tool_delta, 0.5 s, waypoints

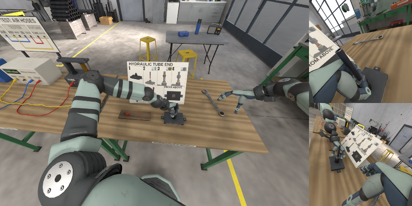R 377 413 339, -36 91 -21, -50 0 87, 81, tips 13 -10 103, 18 89 104, 3 89 105, -11 90 102. L 135 553 380, 33 91 -25, -60 -1 -80, 11, tips 15 -22 90, 17 -54 90, 5 -36 58, -8 -34 52. Base. Head 25 49. Camera 614, 0 76 65, 100 0 0

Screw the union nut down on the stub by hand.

R500501500500500500500 L498501501474500557489t501487494i499512496m500500496r500500497 B500500500
